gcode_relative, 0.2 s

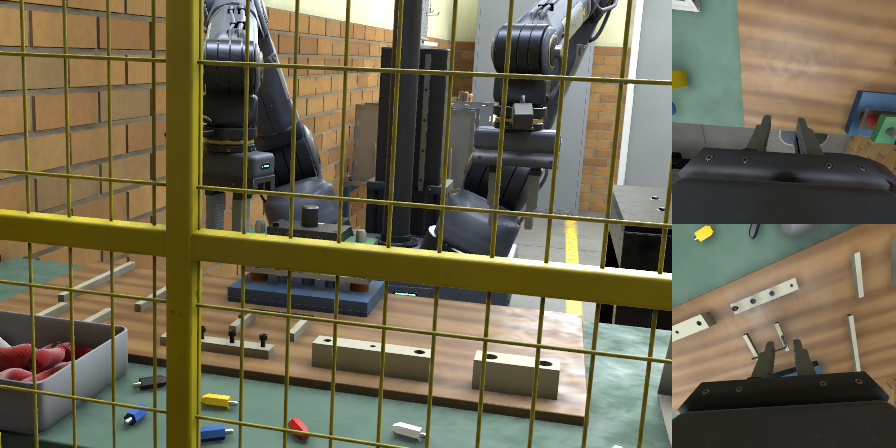R 573 -107 129, 0 0 -100, -26 -96 0, 26. L 414 239 165, 0 0 -100, 0 -100 0, 37. Base. Camera 1566 296 376, -95 -25 -20, -26 96 4

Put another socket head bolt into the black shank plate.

T1 G91 G1 X21.8 Y-1.4 Z-9.6 A-0.1 B0.5 C15.5 S26.1
